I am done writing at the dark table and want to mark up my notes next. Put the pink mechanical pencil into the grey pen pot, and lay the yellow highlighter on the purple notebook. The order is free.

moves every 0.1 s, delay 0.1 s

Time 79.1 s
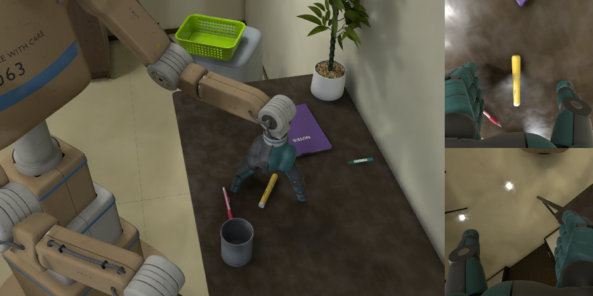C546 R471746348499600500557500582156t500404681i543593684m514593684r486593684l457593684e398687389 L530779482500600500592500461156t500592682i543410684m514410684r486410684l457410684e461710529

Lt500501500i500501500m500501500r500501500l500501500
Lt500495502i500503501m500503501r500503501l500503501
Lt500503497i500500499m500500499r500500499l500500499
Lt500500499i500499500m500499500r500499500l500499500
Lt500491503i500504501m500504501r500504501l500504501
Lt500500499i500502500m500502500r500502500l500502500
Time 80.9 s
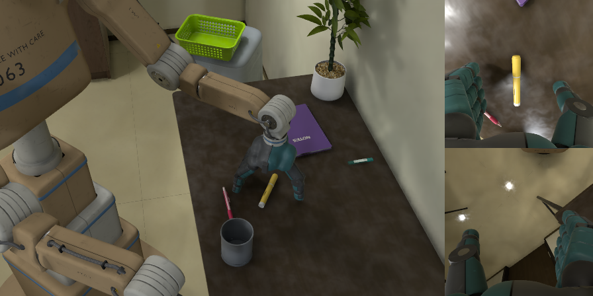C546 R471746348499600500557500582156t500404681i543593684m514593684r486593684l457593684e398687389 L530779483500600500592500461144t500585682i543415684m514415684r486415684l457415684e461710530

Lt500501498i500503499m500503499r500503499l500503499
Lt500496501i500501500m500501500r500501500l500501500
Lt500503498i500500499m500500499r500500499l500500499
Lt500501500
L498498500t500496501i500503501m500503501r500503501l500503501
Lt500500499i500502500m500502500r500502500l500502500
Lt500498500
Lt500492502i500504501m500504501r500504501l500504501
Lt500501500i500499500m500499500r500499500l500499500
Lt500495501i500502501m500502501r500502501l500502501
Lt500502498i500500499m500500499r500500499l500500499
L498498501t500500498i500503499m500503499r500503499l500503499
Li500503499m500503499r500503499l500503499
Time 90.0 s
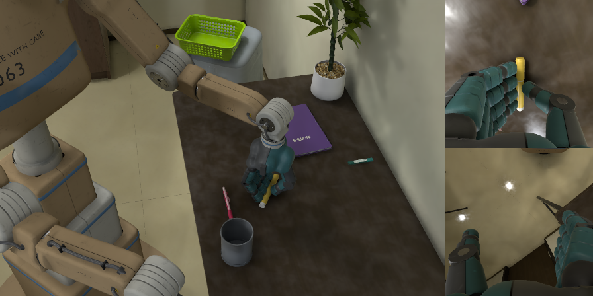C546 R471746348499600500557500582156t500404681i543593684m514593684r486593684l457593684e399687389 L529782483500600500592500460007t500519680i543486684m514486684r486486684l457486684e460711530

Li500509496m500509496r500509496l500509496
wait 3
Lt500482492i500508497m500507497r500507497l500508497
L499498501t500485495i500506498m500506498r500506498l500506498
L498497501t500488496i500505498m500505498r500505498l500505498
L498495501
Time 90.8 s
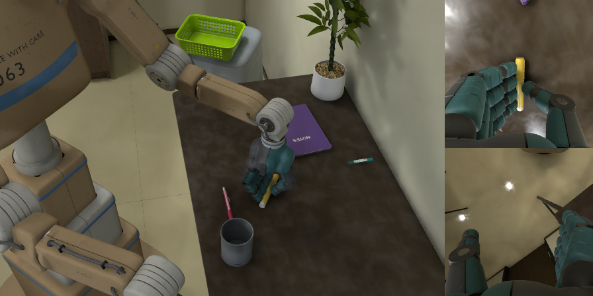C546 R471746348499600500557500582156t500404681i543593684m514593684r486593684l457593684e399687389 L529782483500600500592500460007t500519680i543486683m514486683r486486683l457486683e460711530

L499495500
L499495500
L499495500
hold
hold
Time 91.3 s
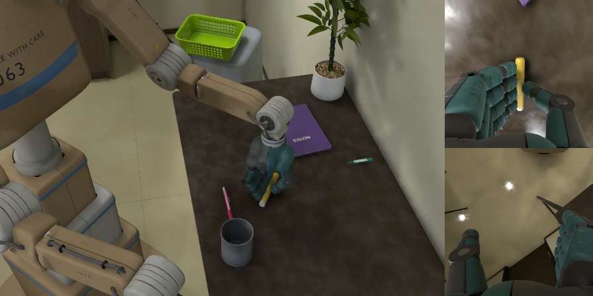C546 R471746348499600500557500582156t500404681i543593684m514593684r486593684l457593684e398687389 L529781484500600500592500460008t500520680i543486684m514486684r486486684l457486684e460711530

hold
L498496500
L498495501
L499494501500499500500
L499493501
L500491500500498500500
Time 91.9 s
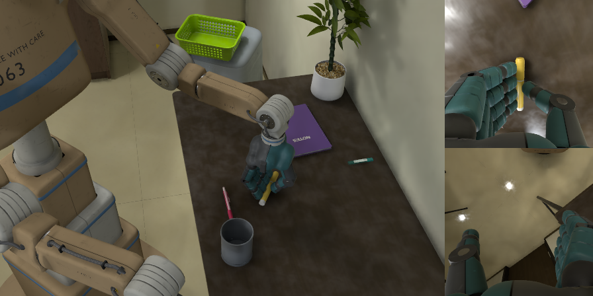C546 R471746348499600500557500582156t500404681i543593684m514593684r486593684l457593684e398687389 L529780484499600500592501461008t500520680i543486684m514486684r486486684l457486684e460711531

L500490501500497500500
L500488504500497500500
L501487507500496500500
L504487511500496500500
L507488516500496500500
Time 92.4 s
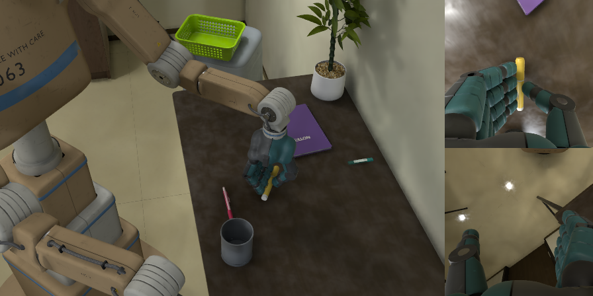C546 R471746348499600500557500582156t500404681i543593684m514593684r486593684l457593684e398687389 L530775485500600500594500466008t500520680i543486684m514486684r486486684l457486684e461711533

L509490523500495500500
L511491530500494500500
L513491534500495500500
L515491537500495500500
L516494540500495500500
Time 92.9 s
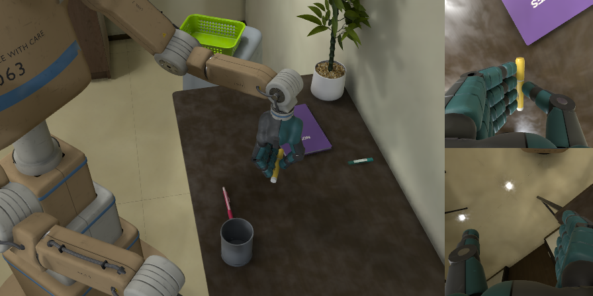C546 R471746348499600500557500582156t500404681i543593684m514593684r486593684l457593684e398687389 L536770499500600500597500475008t500520680i543486684m514486684r486486684l457486684e465707543

L517496542500495500500
L516497544500495499500
L516498544500495499500
L515499542500495500500
L514499539500494500500
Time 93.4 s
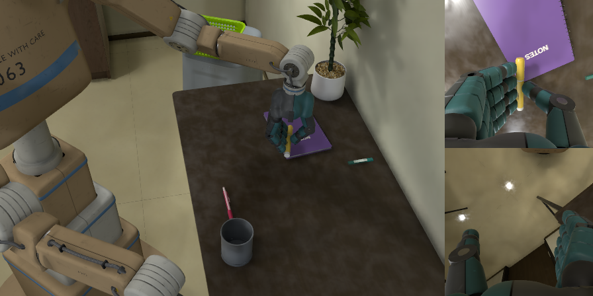C546 R471746348499600500557501582156t500404681i543593684m514593684r486593684l457593684e398687389 L546769522500600500599500485008t500520680i543486684m514486684r486486684l457486684e470700557

L513502534501494499500
L511504529501495499500
L508505523500495499500
L506505519500495499500
L504506514501496499500
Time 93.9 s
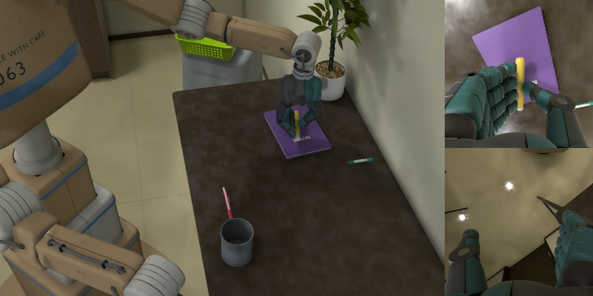C546 R471746348499600500557501582156t500404681i543593684m514593684r486593684l457593684e398687389 L554772540499600500600501495008t500520680i543486684m514486684r486486684l457486684e474694563

L501506508501496499500
L500506504
L499505503500497500500
L499503501
L498501501500498499500
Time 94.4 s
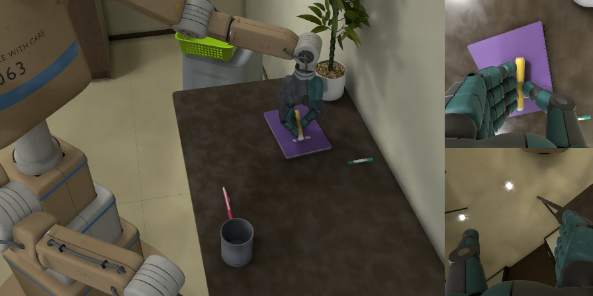C546 R471746348499600500557501582156t500404681i543593684m514593684r486593684l457593684e398687389 L556776545499600500600501501008t500520680i543486684m514486684r486486684l457486684e476693561

L498500500
L498500500
hold
hold
hold
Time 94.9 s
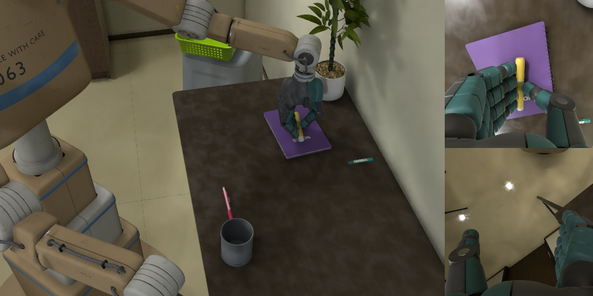C546 R471746348499600500557501582156t500404681i543593684m514593684r486593684l457593684e398687389 L556778545500600500600500504008t500520680i543486684m514486684r486486684l457486684e476693561

hold
L497498501
L497499500
L497500500
L497500500
L498500500
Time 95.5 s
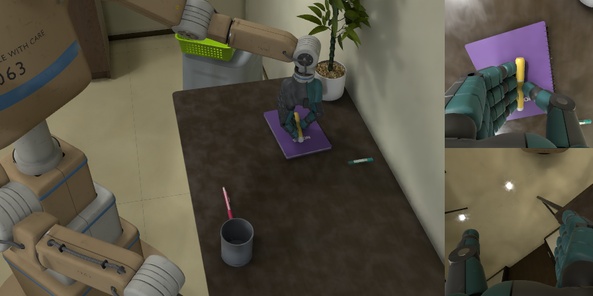C546 R471746348499600500557501582156t500404681i543593684m514593684r486593684l457593684e398687389 L556779545500600500600500504008t500520680i543486684m514486684r486486684l457486684e475693561

hold
Lt500491497i500504498m500504498r500504498l500504498
hold
L497500500t500494499i500503499m500503499r500503499l500503499
Lt500497499i500502499m500502499r500502499l500502499
hold
Lt500499500i500501500m500501500r500501500l500501500
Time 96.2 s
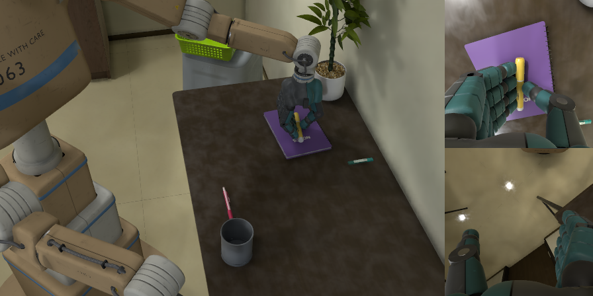C546 R471746348499600500557501582156t500404681i543593684m514593684r486593684l457593684e399687389 L556779545500600500600500503009t500520680i543485683m514485683r486485683l457485683e475693560

Lt500500499i500499500m500499500r500499500l500499500
Lt500501500
Lt500502500i500498500m500498500r500498500l500498500
Lt500502500i500498500m500498500r500498500l500498500
hold
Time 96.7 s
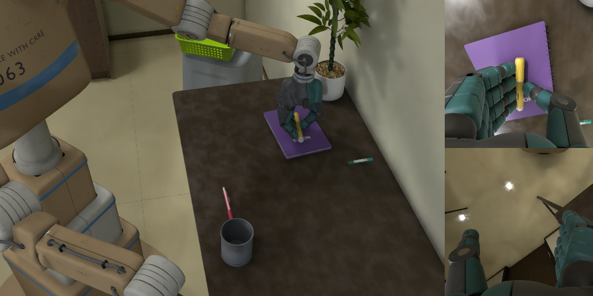C546 R471746348499600500557501582156t500404681i543593684m514593684r486593684l457593684e399687389 L556779545500600500600500503011t500521680i543484684m514484684r486484684l457484684e475693560

Lt500502500
Lt500504500i500497500m500497500r500497500l500497500
Lt500511501i500488500m500489500r500489500l500490500
Lt500514501i500487500m500487500r500487500l500490500
Lt500514501i500486500m500486500r500488500
Lt500512501i500490500m500494500r500496500
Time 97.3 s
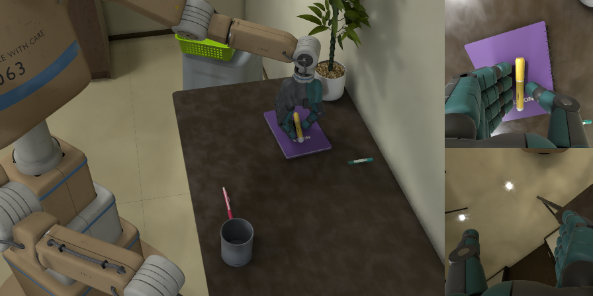C546 R471746348499600500557501582156t500404681i543593684m514593684r486593684l457593684e399687389 L556779545500600500600500503029t500528680i543474683m514474683r486474683l457474683e475693560

Lt500510500i500498500m500499500
Lt500501500r500501500l500501500
Lt500493499i500503500m500503500r500503500l500503500
Lt500484497i500505499m500505499r500505499l500505499
Lt500478494i500508498m500508498r500508498l500508498
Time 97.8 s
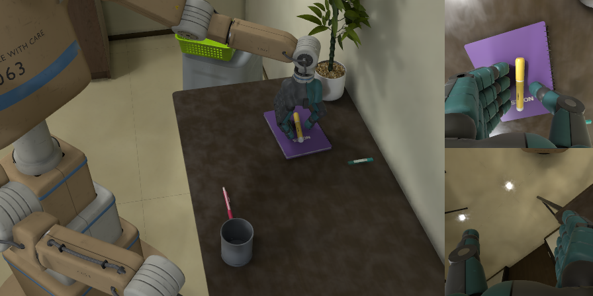C546 R471746348499600500557501582156t500404681i543593684m514593684r486593684l457593684e399687389 L556779545500600500600500503035t500533680i543472683m514472683r486472683l457472683e475693560

Lt500482495
Lt500506502i500498501m500498501r500498501l500498501
L498498499i500495502m500495502
Li500494502m500494502
Li500495502m500495502r500496501
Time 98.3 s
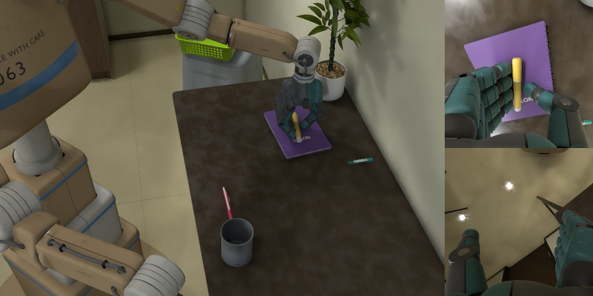C546 R471746348499600500557501582156t500404681i543593684m514593684r486593684l457593684e399687389 L556779545500600500600500503022t500523678i543475683m514475683r486475683l457475683e476693560

Li500496501m500496501r500497501
Lt500503501i500496501m500496501
L497498500
L497497500t500505501i500494501m500494501r500495500l500497500
L497493500t500506501i500494501r500497500
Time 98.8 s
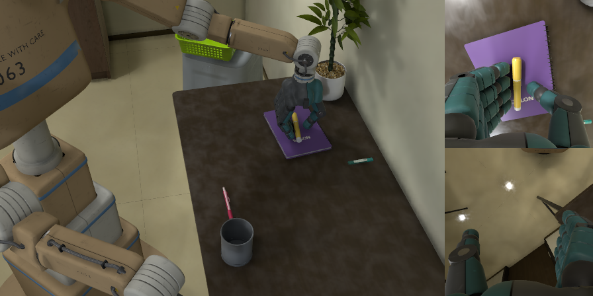C546 R471746348499600500557501582156t500404681i543593684m514593684r486593684l457593684e398687389 L556779545500600500600500503032t500530680i543472684m514472684r486472684l457472684e476693560

L496489500t500506501i500496500m500498500
L497486500t500505500m500498499r500498499l500498499
L497485500t500502500
L498484500i500499500
L498484499
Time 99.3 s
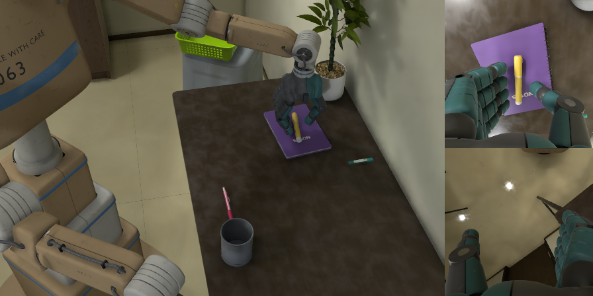C546 R471746348499600500557501582156t500404681i543593684m514593684r486593684l457593684e398687389 L555774545500600500600500504042t500535681i543468683m514468683r486468683l457468683e474693563

L498484500
L498485501
L498488501
L498492500
hold
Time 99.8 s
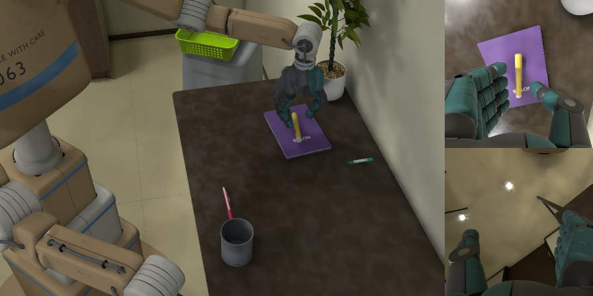C546 R471746348499600500557501582156t500404681i543593684m514593684r486593684l457593684e398687389 L555767545500600500600500504042t500535681i543467683m514467683r486467683l457467683e474692567

hold
hold
L498497499
L498497498500501498500
L497496497500503496500
L497496497500505495500
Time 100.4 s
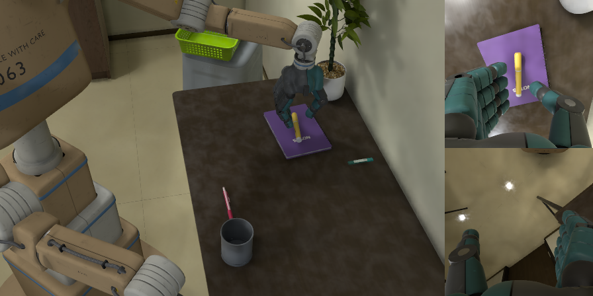C546 R471746348499600500557501582156t500404681i543593684m514593684r486593684l457593684e398687389 L555767544502600500600498502042t500535681i543467683m514467683r486467683l457467683e474692567

L497495495499506494500
L497494493498507492500
L496493490497509490500
L496492487496510488500
L495491484495510487500
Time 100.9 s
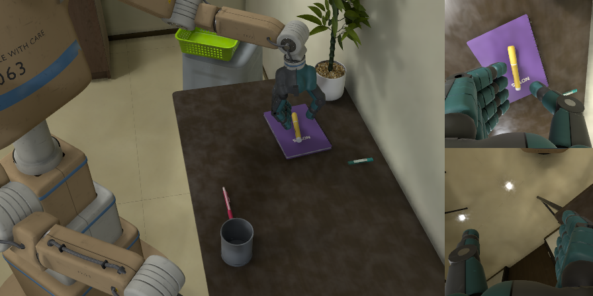C546 R471746348499600500557500582156t500404681i543593684m514593684r486593684l457593684e398687389 L554765540517599496598483488042t500535681i543467683m514467683r486467683l457467683e467695575

L495490482494510488500
L495489480493510488500
L495489478492510488500
L495489477491509488500
L495489477490509488500
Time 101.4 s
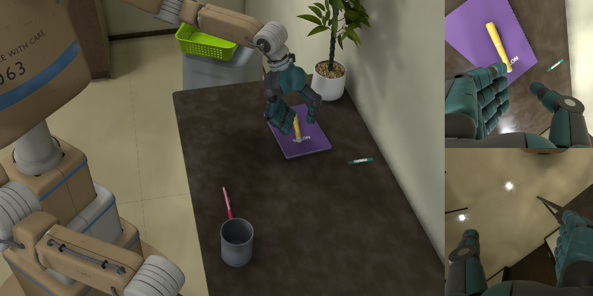C546 R471746348499600500557500582156t500404681i543593684m514593684r486593684l457593684e399687389 L553760529537591479587459474042t500535681i543467683m514467683r486467683l457467683e457697584

L494489477489509489500
L494489476487508490500
L494489476486507490500
L494490477486506490500
L493491478486504490500
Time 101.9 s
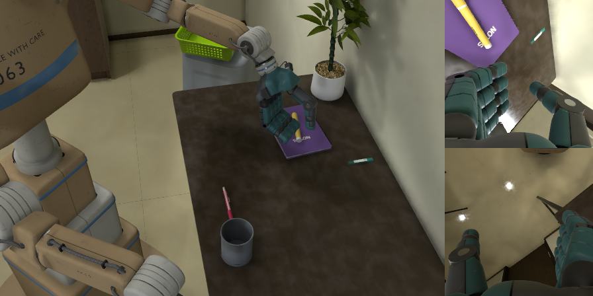C546 R471746348499600500557501582156t500404681i543593684m514593684r486593684l457593684e399687389 L551755515549574454573436474042t500535681i543467683m514467683r486467683l457467683e449698590

L493492479485503490500
L494492481484501491500
L495492484484499492500
L495493485485497492500
L495494488485495492500
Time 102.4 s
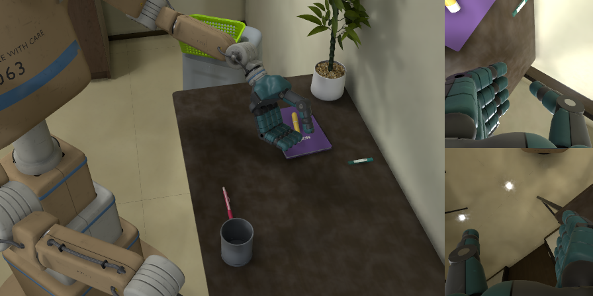C546 R471746348499600500557500582156t500404681i543593684m514593684r486593684l457593684e399687389 L548750504558549435560420494042t500535681i543467683m514467683r486467683l457467683e440704590

L496494490486493492500
L497496492487491493500
L497497493487490494500
L497497495488488495500
L498497497489487496500
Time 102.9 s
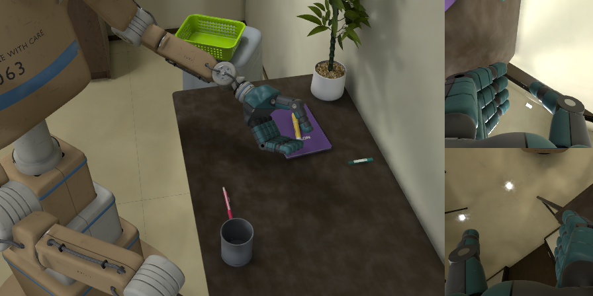C546 R471746348499600500557501582156t500404681i543593684m514593684r486593684l457593684e399687389 L548748500573524436548416524042t500535681i543467683m514467683r486467683l457467683e429713583

L498497497490486497500
L498498498491485499500
L498497499492484500500
L498497498493484501500
L497498497494484503500
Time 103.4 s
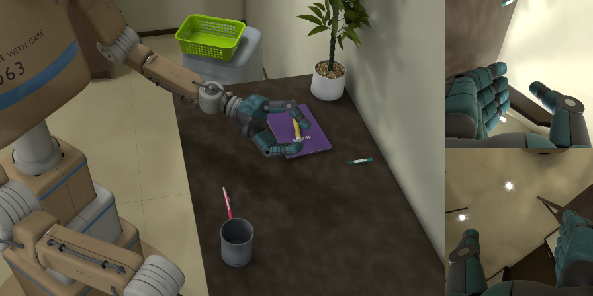C546 R471746348499600500557501582156t500404681i543593684m514593684r486593684l457593684e399687389 L548748499589512457535421550042t500535681i543467683m514467683r486467683l457467683e419721571

L496499497495484506500
L494500496496485508500
L492501494498488511500
L489501492499490513500
L485502489501493515500
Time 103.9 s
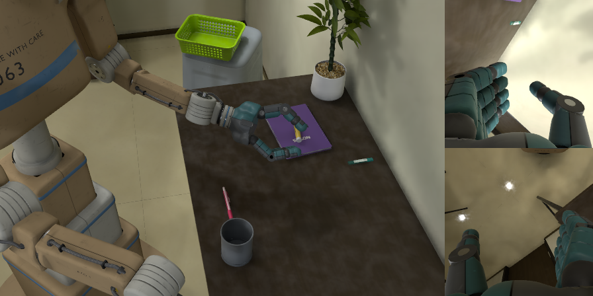C546 R471746348499600500557501582156t500404681i543593684m514593684r486593684l457593684e399687389 L545749497595525480531430564042t500535681i543467683m514467683r486467683l457467683e412726557

L483504487502497517500t500496500i500502500m500502500r500502500l500502500
L482504486503501517500t500497499i500501500m500501500r500501500l500501500
L481504486504504516500t500491497i500503499m500503499r500503499l500503499
L480506487504506516500t500498500i500503500m500503500r500503500l500503500
L480507486504507516500t500494499i500502500m500502500r500502500l500502500
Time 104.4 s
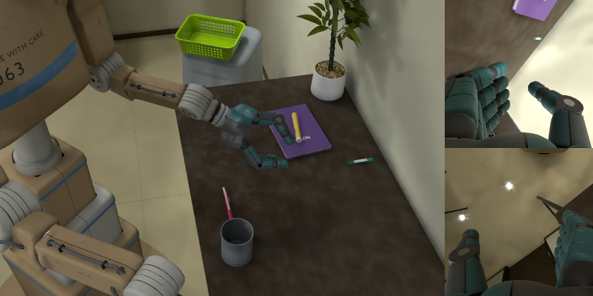C546 R471746348499600500557500582156t500404681i543593684m514593684r486593684l457593684e399687389 L535753490583554484551439560036t500531680i543469683m514469683r486469683l457469683e411727548

L480506486505508515500t500501501
L480507486505508514500t500498500
L480507486505508515500t500493499i500503500m500503500r500503500l500503500
L480508486505508515500t500502500i500501500m500501500r500501500l500501500
L480508487505508515500
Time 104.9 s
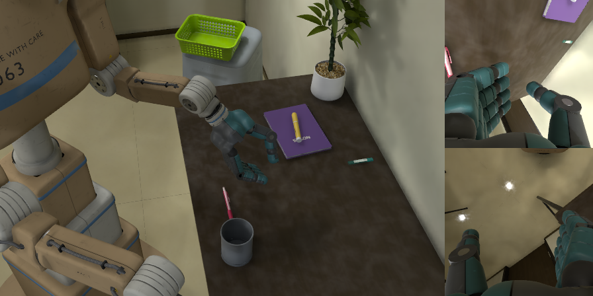C546 R471746348499600500557501582156t500404681i543593684m514593684r486593684l457593684e399687389 L524758482564574479573451547032t500529680i543471683m514471683r486471683l457471683e416727543

L480509488506507515500t500504501
L481508488506506515500
L481509487506505516500
L482509487507505516500
L484509488508505515500
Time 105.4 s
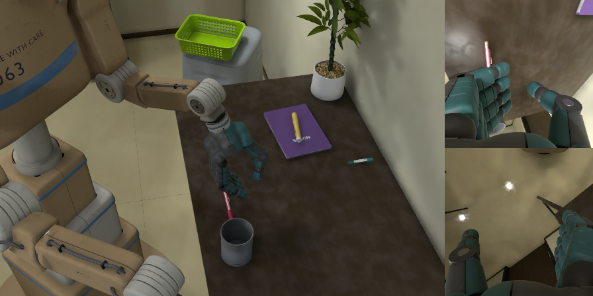C546 R471746348499600500557501582156t500404681i543593684m514593684r486593684l457593684e399687389 L511764474534592482591472531033t500531680i543472683m514472683r486472683l457472683e423726535

L485509489508505515500
L486508490507504514500
L488506492507503512500
L490504493506503510500
L493503494505502508500
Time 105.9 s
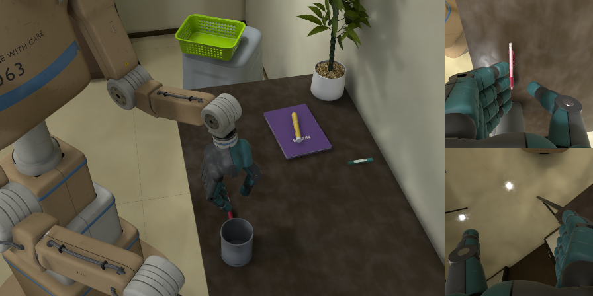C546 R471746348499600500557500582156t500404681i543593684m514593684r486593684l457593684e399687389 L503770468509599494598492520033t500531680i543472683m514472683r486472683l457472683e433723524

L494502496504501506500
L496501497503501504500
L497499499502501503500
L498499500
L499499501
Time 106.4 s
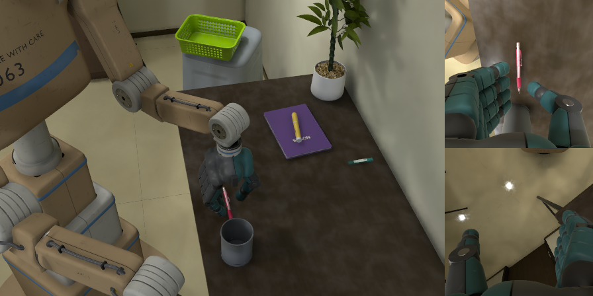C546 R471746348499600500557500582156t500404681i543593684m514593684r486593684l457593684e399687389 L501771466500600501598500518033t500531680i543472683m514472683r486472683l457472683e438720519

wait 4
L500499501
hold
hold
hold
L499499500
L499501499t500499500i500502500m500502500r500502500l500502500
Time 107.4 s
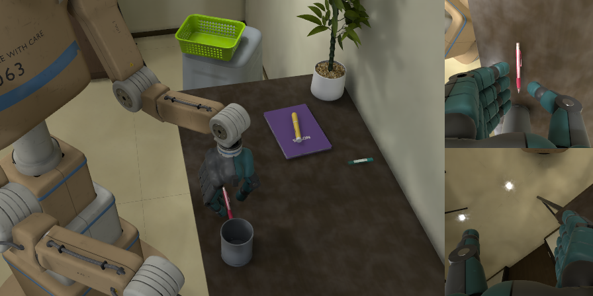C546 R471746348499600500557500582156t500404681i543593684m514593684r486593684l457593684e399687389 L501771466500600500598500518033t500531680i543472683m514472683r486472683l457472683e439720519

L499503497t500497499i500501500m500501500r500501500l500501500
L500505496t500498500
L500507496t500498499
L499508497t500493499i500502500m500502500r500502500l500502500
L499509498t500497500i500504500m500504500r500504500l500504500
